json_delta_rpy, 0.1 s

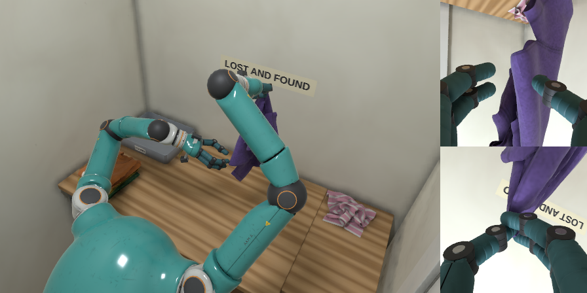R 518 -112 1389, 88 0 -47, -23 87 -44, 0, tips 0 -4 146, 12 -5 144, -12 6 148. L 457 -33 1133, 48 -77 -41, 85 53 0, 37, tips 0 28 145, 12 -26 146, -12 -26 146. Base. Camera -280 -504 1885, 65 43 -63, 58 -82 4

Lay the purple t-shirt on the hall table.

{"left": {"position": {"x": 3.2, "y": -4.6, "z": -2.2}, "grip": 0.26, "thumb": {"thumb_x": 0.0, "thumb_y": -1.9, "thumb_z": 0.0}, "index": {"index_x": 0.0, "index_y": 1.3, "index_z": 0.0}, "middle": {"middle_x": 0.0, "middle_y": 1.3, "middle_z": 0.0}}}
